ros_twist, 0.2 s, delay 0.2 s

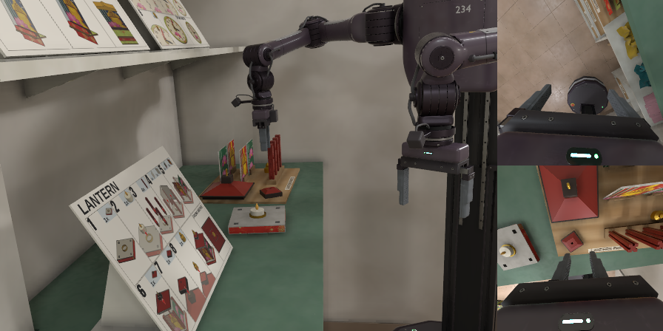R 299 -514 165, -1 1 -100, -84 -55 0, 36. L 503 143 160, 0 0 -100, 0 -100 0, 110. Base. Camera 1336 541 479, -65 -72 -25, -73 68 -7

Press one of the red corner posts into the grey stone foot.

right_twist: {linear: {x: -0.134, y: -0.100, z: 0.027}, angular: {x: -0.02, y: 0.01, z: 0.00}}
right_gripper: {position: 0.036}
left_twist: {linear: {x: 0.000, y: 0.000, z: 0.000}, angular: {x: 0.00, y: 0.00, z: 0.00}}
left_gripper: {position: 0.110}
cmd_vel: {linear: {x: 0.000, y: 0.000}, angular: {z: 0.00}}
